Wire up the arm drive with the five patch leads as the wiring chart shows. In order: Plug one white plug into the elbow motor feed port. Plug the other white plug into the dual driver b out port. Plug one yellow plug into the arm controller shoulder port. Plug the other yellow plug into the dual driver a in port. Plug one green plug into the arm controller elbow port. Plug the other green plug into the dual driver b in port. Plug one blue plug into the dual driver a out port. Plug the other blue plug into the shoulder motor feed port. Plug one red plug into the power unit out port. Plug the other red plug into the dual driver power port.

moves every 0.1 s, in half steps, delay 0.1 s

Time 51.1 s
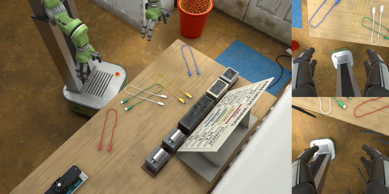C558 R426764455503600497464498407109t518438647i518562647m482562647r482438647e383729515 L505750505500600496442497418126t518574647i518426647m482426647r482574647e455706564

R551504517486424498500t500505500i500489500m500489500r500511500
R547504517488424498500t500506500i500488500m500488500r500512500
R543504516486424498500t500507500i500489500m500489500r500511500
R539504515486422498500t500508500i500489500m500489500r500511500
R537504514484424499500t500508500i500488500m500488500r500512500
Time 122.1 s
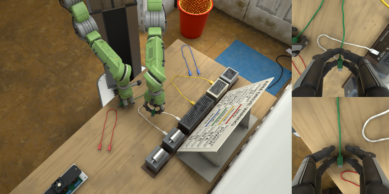C558 R465806431499600499543500410023t518480646i518519646m482520647r482480647e421733494 L502786409500600499595500469000t518503646i518493647m482487646r482512646e504720487

R499500504t500502500i500499500m500498500r500502500
Rt500504500i500496500m500495500r500505500
Rt500504500
Rt500504500i500496500m500495500r500505500 Lm500545467
R499500502t500504500i500496500m500495500r500505500
Rt500504500i500496500m500495500r500505500
Rt500504501i500496501m500500499r500501500
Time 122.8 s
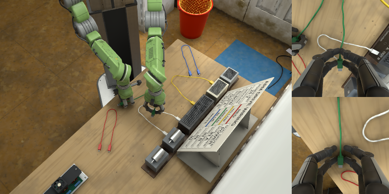C558 R465806432499600500543500410014t518485646i518515646m482515647r482485647e421733494 L502786409500600499595500469000t518503646i518493647m482487646r482512646e504720487

R499500502t500504500i500496500m500500499r500500499
Rt500505500i500495500
Rt500506500i500495500
Ri500495500
Rt500505500i500495500
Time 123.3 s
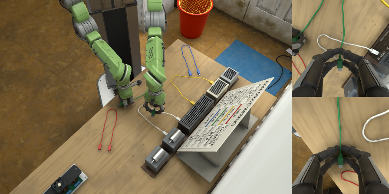C558 R465805431499600500543500410001t518492647i518509647m482515646r482484646e421733494 L502786409500600499595500469000t518503646i518493647m482487646r482512646e504720487

Rt500506499i500494499
Rt500507499i500493499
Rt500504498i500496498m500499500r500501500
Rt500517491i500477488m500480491r500520491
Rt500529482i500461473m500463479r500537479
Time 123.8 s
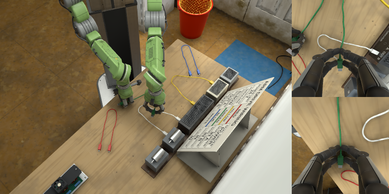C558 R465805432499600500543500410000t518494648i518509648m482515646r482484646e421733494 L502786409500600499595500469000t518503646i518494647m482487646r482512646e504720487

Rt500536474i500452460m500455467r500545467
Rr500544468
Ri500455462
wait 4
R499500504
hold
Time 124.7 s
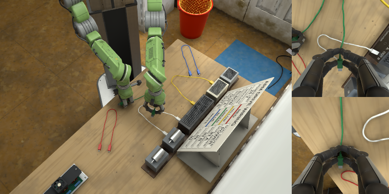C558 R465805432499600500543500410000t518497646i518506647m482512645r482487645e421733494 L502786409500600499595500469000t518503646i518494647m482487646r482512646e504720487

hold
hold
hold
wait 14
R499496502 L501496504
R499474502500496500500 L501486511498498499500
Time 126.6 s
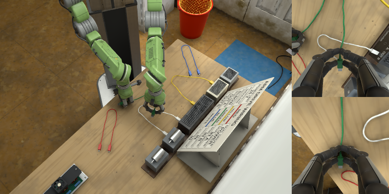C558 R465805432499600500543500410000t518497646i518506647m482512645r482487645e421733494 L502786409499600499595500469000t518503646i518493647m482487646r482512646e504721487

R500448500503490499500 L503472522494494500500
R498436499508472496500 L503454535490488499500
R498436499511454491500 L506442546489482501500
R499438502504444487500 L506438552491476501500
R499440502495438484500 L509442558493472502500
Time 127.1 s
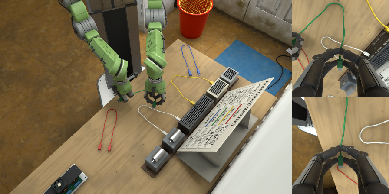C558 R465791432504600505564502423000t518497646i518506647m482512645r482487645e421732493 L503775417500600491598498480000t518503646i518493647m482487646r482512646e505725497

R499442504489434484500 L508454566495472503500
R500444506483432486500 L510470573497470501500
R504446512481432494500 L512486580504470501500
R510448522481430500500 L512500586510470503500
R521460538488430511500 L513514588513470504500
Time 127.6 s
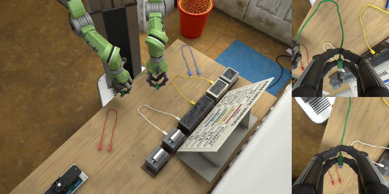C558 R466776434514599497596486477000t518497646i518506647m482512645r482487645e417732498 L506766436501599488600500507000t518503646i518493647m482487646r482512646e505729514

R527474551494432519500 L514522587518472504500
R527486551502448520500 L512522571516480501500
R520496540507468517500 L507518549511490499500
R512500521505484510500 L502512526506496500500
R504500508
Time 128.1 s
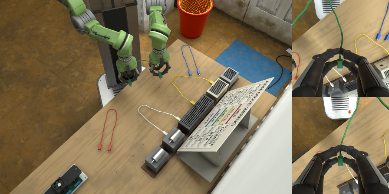C558 R472771445500600499597500525000t518497646i518506647m482512645r482487645e420729499 L509771455500600499597500525000t518503646i518493647m482487646r482512646e506731528

hold
hold
hold
hold
L501498504
hold
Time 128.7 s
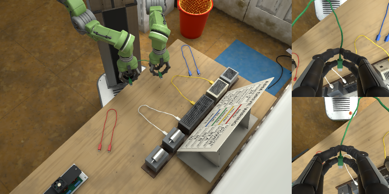C558 R472771445500600500597500525000t518497646i518506647m482512645r482487645e420729499 L508771455500600500597500525000t518503646i518493647m482487646r482512646e506731528

hold
hold
B501499503
B506498512
B512495526
B518493540
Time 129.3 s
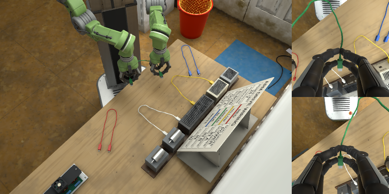C558 R474771445500600500596500527000t518497646i518506647m482512645r482487645e421729495 L510771455500600500596500527000t518503646i518493647m482487646r482512646e506731528

L499502496 B524491551
B529489560
B532488567
B534488573
B535488575
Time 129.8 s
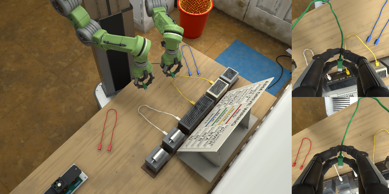C558 R491771436500600500589500545000t518497646i518506647m482512645r482487645e429729478 L525771453500600500589500545000t518503646i518493647m482487646r482512646e506731525

B534488574
B532488570
B530489563
B526491555
B521492545
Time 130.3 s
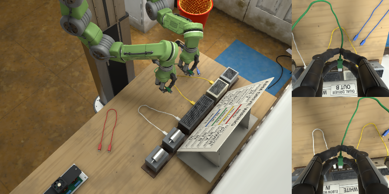C558 R519772431500600500573500569000t518497646i518506647m482512645r482487645e450729452 L547771457500600500573500569000t518503646i518493647m482487646r482512646e509731520

B515494533
B508497519
hold
hold
hold
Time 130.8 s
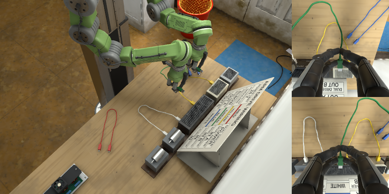C558 R528772431500600500567500575000t518497646i518506647m482512645r482487645e455729447 L553772460500600500567500575000t518503646i518493647m482487646r482512646e509731520

hold
hold
hold
hold
hold
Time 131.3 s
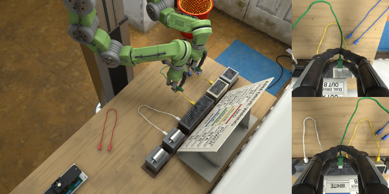C558 R528771431500600500567500574000t518497646i518506647m482512645r482487645e455729447 L553771460500600500567500574000t518503646i518493647m482487646r482512646e510731519

hold
hold
L497498501
hold
hold
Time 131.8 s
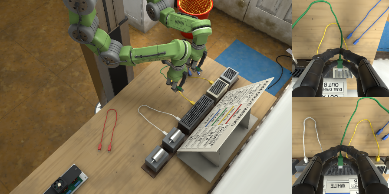C558 R528771432500600500567500574000t518497646i518506647m482512645r482487645e455729447 L553771460500600500567500574000t518503646i518493647m482487646r482512646e510731519

hold
R503514497499500502500 L501512496495500496500
R508532490501500504500 L507528492491500495500
R515558480503500509500 L514548483496500499500
R524576472505500510500 L521566475503500503500
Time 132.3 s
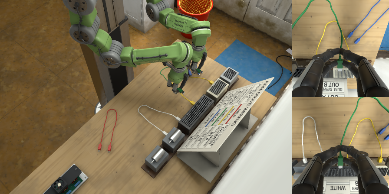C558 R529775430498600500567501574000t518497646i518506647m482512645r482487645e457729447 L554774459502600497567501574000t518503646i518493647m482487646r482512646e509732520

R525580470504500506500 L523578468510500508500
R521572473 L525576468513500511500
R515554480500500494500 L518562477506500506500
R506534487499502489500 L509542486496500499500
R499514497 L502520494
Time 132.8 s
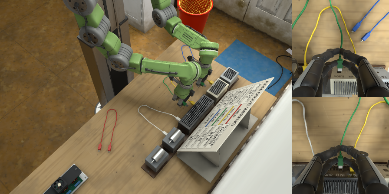C558 R535795423494600503567501574000t518497646i518506647m482512645r482487645e464731443 L560795451495600504567500574000t518503646i518493647m482487646r482512646e516733510

hold
hold
hold
hold
hold
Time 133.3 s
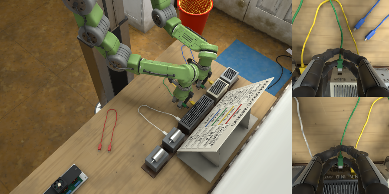C558 R535796423497600503567500574000t518497646i518506647m482512645r482487645e463731443 L561796451497600502567500574000t518503646i518493647m482487646r482512646e516733510

hold
L499498502
hold
hold
L498500499
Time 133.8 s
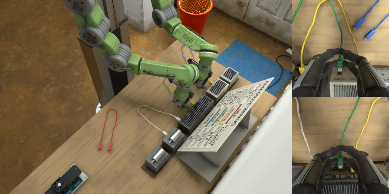C558 R535796423497600503567500574000t518497646i518506647m482512645r482487645e463731443 L561796450497600502567500574000t518503646i518493647m482487646r482512646e516733510

hold
R501500496498498499500 L501500498501502498500
R507502492498496499500 L506500494499506497500
R509502490 L509500490499506497500
R509500490 L509498490
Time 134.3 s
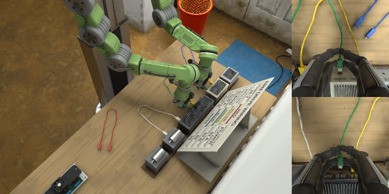C558 R536797421497600502566500575000t518497646i518506647m482512645r482487645e465730443 L562797449498600502569500573000t518503646i518493647m482487646r482512646e517733509

R509498490 L509500492
R507498492497500497500 L509500492497500497500
R509498490496500494500 L510498489
R515498486 L515496486
R518498483 L518496483r500455467
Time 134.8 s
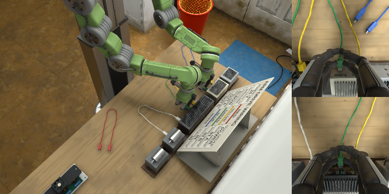C558 R538797419498600501566500575000t518497646i518506647m482512645r482487645e466730442 L564797447499600501569500572000t518503646i518493647m482487646r482512646e518733508

R518498483 L518498483
R518496483 L518498483
L515500486
R509498490 L511498491
R504498495 L506498496
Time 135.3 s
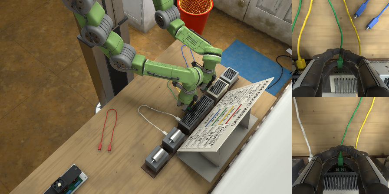C558 R540797418498600501566500575000t518497646i518506647m482512645r482488645e469729441 L566797446499600502569500572000t518503646i518493647m482487646r482512646e520732505

R500498500 L501498498
R496498505m500456468 L497498503
R494498506 L494498504
hold
hold
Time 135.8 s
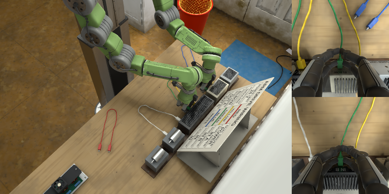C558 R540797418499600501566500575000t518497646i518506647m482512645r482488645e467730442 L566797446499600501569500572000t518503646i518493647m482487646r482512646e519732507

Rt500528479i500458467m500460472r500540473 Lt500471479i500541467m500542471r500459471
Rt500512491i500477485m500476488r500524488 Lt500488491i500523485m500525487r500475487
Rt500491499i500503498m500499499r500501499 Lt500509498i500497497m500502498r500499498
Rt500483501i500514500m500507501r500493501 Lt500517501i500487500m500493501r500508501
Ri500517501m500508501r500492501 Lt500518502i500484501m500492501r500508501
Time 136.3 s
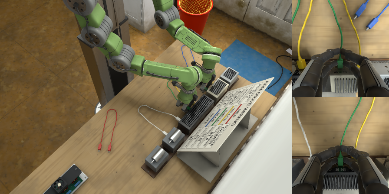C558 R540797418499600501566500575003t518489645i518508645m482515646r482485646e467730442 L565797446499600501569500572003t518510645i518491645m482485646r482515646e519732507

Ri500514502m500508501r500493501 Lt500512502i500486502m500492501r500508501
Ri500505501m500507501r500497501 Lt500503500i500495500m500496500r500503500
Rm500507501 Li500499500m500499500
Rr500501500 Li500501500m500501500r500499500
Rm500507502 Lt500499500r500499500
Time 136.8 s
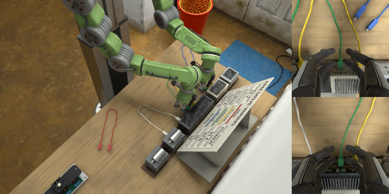C558 R539797418499600501566500575025t518480647i518520647m482518646r482479647e466730442 L565797446499600501569500572025t518521647i518479646m482479647r482521647e519732507

Lm500501500
Rm500507502
hold
hold
R499478504m500507502 L499472504
R496458507498500499500 L496442505
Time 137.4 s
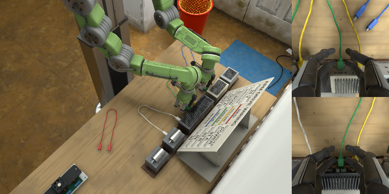C558 R539797418499600501566500575025t518480647i518520647m482519646r482480647e466730442 L565797446500600501569500572024t518520647i518480646m482480647r482520647e519732507

R491450514496500488500m500501500 L494412506500506500500
R487454521493504477500m500496499 L494394513500514500500
R485464527492522479500m500495499 L493398535500520500500
R488476530496538488500m500496499 L493416559500526500500
R492486531499546496500 L497446581500530500500
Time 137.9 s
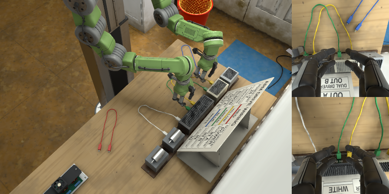C558 R538786422512599496571495570025t518480647i518520647m482522647r482480647e456732446 L564774451500600500575500566024t518520647i518480646m482480647r482520647e518730509

R497492528503550499500 L502474597502534501500
R498496527503552503500 L504498609502536501500e453488558
R496496526505552504500 L502520608500538500500
R495498528507552504500 L500552590500536500500
R493498527509554505500 L497580566503532499500
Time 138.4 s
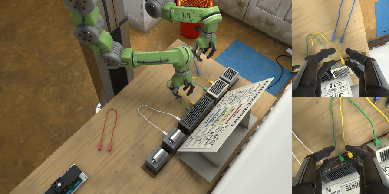C558 R536783430508599492596494526025t518480647i518520647m482520647r482480647e456732448 L564770479500600498593501536024t518520647i518480646m482480647r482520647e504729526

R494496530510554508500 L500596534501526498500
R494498530510552508500 L499602510501522498500
R495498528509542505500 L497586501501514498500
R495498522508528502500 L497560501
R496496513506514502500 L498530499
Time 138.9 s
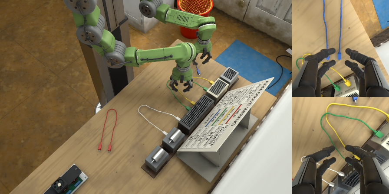C558 R535783438500600498598499481025t518480647i518520647m482520647r482480647e459731448 L564794485500600499599501517024t518520647i518480646m482480647r482520647e500732528

R494498504
hold
L497498501
hold
hold
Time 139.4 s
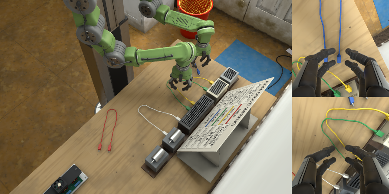C558 R534783439500600500597500477025t518480647i518520647m482520647r482480647e459731448 L564797485500600499599500517024t518520647i518480646m482480647r482520647e500732528

L495510490
L492522480500498500500
L495530484
L498532493
L498528499
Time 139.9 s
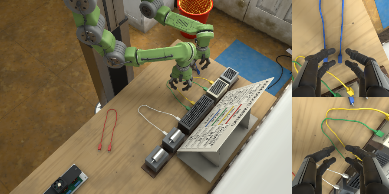C558 R534783439500600500597500477025t518480647i518520647m482520647r482480647e459731448 L564801482500600499598500518024t518520647i518480646m482480647r482520647e501733528

L497520501
hold
hold
hold
L499502502
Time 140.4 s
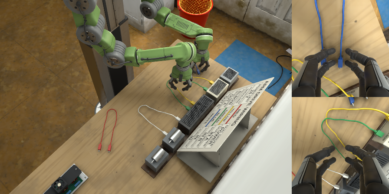C558 R534783439500600500597500477025t518480647i518520647m482520647r482480647e459731448 L564806482500600499598500518024t518520646i518480646m482480647r482520647e502733527

Lt500498500i500502500m500503500r500497500
L497500501t500495500i500504500m500505500r500495500
hold
Lt500495500i500504500m500505500r500495500
Lt500495500i500504500m500505500r500495500
L497498501t500495500i500504500m500505500r500495500
Lt500495500i500504500m500505500r500495500
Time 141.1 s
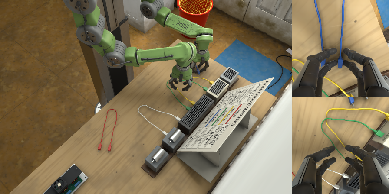C558 R534783439500600500597500477025t518480647i518520647m482520647r482480647e459731448 L564805482500600499598500518012t518513647i518485646m482486647r482514647e502733527

Lt500495500i500504500m500500499r500500499
Lt500495500i500504500m500500499r500500499
Lt500495500i500504500
Lt500495500i500504500
Lt500495500i500505500
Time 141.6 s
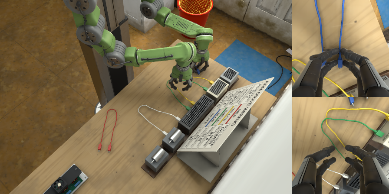C558 R534783439500600500597500477025t518480647i518520647m482520647r482480647e459731448 L564805482500600499598500518001t518506647i518490646m482486647r482514647e502733527

Lt500495500i500506500
Lt500495499i500507499
Li500508499
Lt500491496i500512495m500508497r500492497
Lt500478487i500530482m500527486r500473486
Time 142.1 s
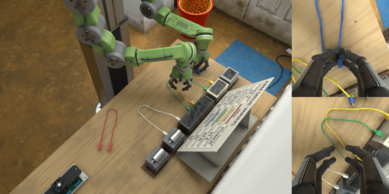C558 R534783439500600500597500477025t518480647i518520647m482520647r482480647e459731448 L564805482500600499598500518000t518505648i518491648m482486647r482514647e502733527

Lt500467476i500544466m500541472r500459472
Lt500464473i500547460m500544467r500456467
Lr500457468
hold
hold
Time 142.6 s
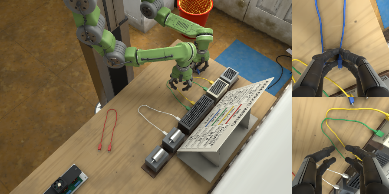C558 R534783439500600500597500477025t518480647i518520647m482520647r482480647e459731448 L564805482500600499598500518000t518501646i518492647m482488645r482510645e502733527

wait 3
L496500501
hold
hold
R506500521501498498500 L497472501500496500500
R515500543499492496500 L501442504498490499500
R523500564500486494500 L515424518495474496500
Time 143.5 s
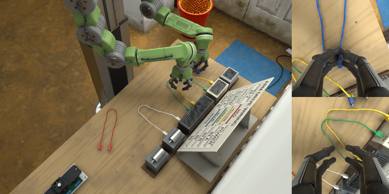C558 R535783441500600500597500478025t518480647i518520647m482520647r482480647e459731448 L563803482500600499598500519000t518501646i518492647m482488645r482510645e501733528

R527500578501482492500 L529424533494454492500
R529500585499478489500 L547444549494442492500
R530502588500474487500 L560472560494436492500
R531504586502472488500 L565490565496434494500
R531504584501474490500 L567496566498434499500
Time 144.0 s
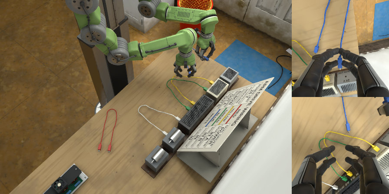C558 R544784464509600500600491499025t518480647i518520647m482520647r482480647e463731454 L575788494508600495578497563000t518501646i518492647m482488645r482510645e500732527

R528512581501476498500 L567500566499434502500
R526522574498480506500 L568502569499436502500
R519534551498486512500 L568512569501444509500
R512544527496492518500 L562522560503456516500
R503546511498496512500 L537536535503476511500
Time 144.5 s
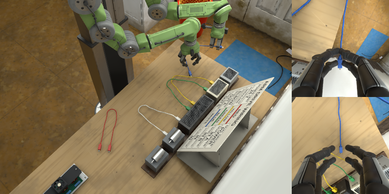C558 R551789481506600500599494516025t518480647i518520647m482520647r482480647e473727460 L592789510506600498536500593000t518501646i518492647m482488645r482510645e512732523

R499536502 L511542512
R494520498 L496526501
R492504498
hold
hold
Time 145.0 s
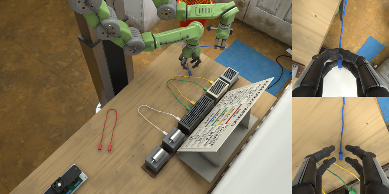C558 R551797483500600499598500518025t518480647i518520647m482520647r482480647e477726461 L597797515501600499526501597000t518501646i518492647m482488645r482510645e519732523

hold
R505510491500502500500
R508522484
R504528489500502500500 L496498499
R497532497
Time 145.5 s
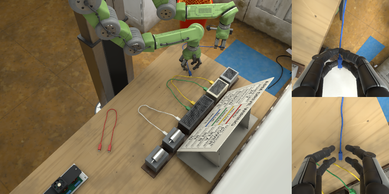C558 R552800481500600499599500517025t518480647i518520647m482520647r482480647e479725461 L597797515501600499526501597000t518501646i518492647m482488645r482510645e519732523

R498528499
R496520499
R497510501
hold
hold
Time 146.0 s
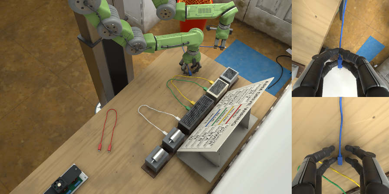C558 R553805480500600499599500516024t518479647i518520646m482520647r482480647e480725461 L597797515501600499526501597000t518501646i518492647m482488645r482510645e519732523

R496500499t501503500i500497500m500497500r500503500
Rt501505500i500495500m500495500r500505500
Rt500505500m500495500r500505500
Rt500505500i500495500m500495500r500505500
Rt500505500i500495500m500495500r500505500
Rt500506500i500495500m500495500r500506500
